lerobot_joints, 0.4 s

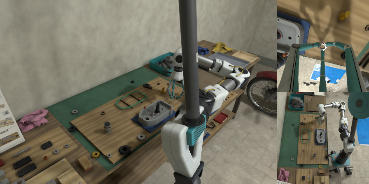R joints 105 104 -76 123 -82 103 -50, 340 -441 63, 0 0 -100, -36 -93 0, 25, tips 0 -19 199, 17 9 198, -16 9 199. Torso joints 181. Base. Camera -138 632 872, 48 -67 -56, -80 -60 3
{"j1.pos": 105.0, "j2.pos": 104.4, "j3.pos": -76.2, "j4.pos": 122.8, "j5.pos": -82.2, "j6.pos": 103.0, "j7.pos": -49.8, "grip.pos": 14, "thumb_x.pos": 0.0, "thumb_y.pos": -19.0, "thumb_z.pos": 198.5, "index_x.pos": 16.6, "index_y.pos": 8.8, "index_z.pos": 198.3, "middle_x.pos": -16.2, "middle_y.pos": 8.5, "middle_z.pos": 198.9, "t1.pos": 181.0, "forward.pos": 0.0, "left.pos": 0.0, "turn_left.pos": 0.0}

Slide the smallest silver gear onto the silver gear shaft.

{"j1.pos": 104.9, "j2.pos": 104.1, "j3.pos": -76.1, "j4.pos": 123.0, "j5.pos": -82.0, "j6.pos": 103.1, "j7.pos": -49.4, "grip.pos": 6, "thumb_x.pos": 0.0, "thumb_y.pos": -0.1, "thumb_z.pos": 192.3, "index_x.pos": -2.3, "index_y.pos": -5.8, "index_z.pos": 190.3, "middle_x.pos": 3.9, "middle_y.pos": -9.2, "middle_z.pos": 189.9, "t1.pos": 181.1, "forward.pos": 0.0, "left.pos": -0.1, "turn_left.pos": 0.0}
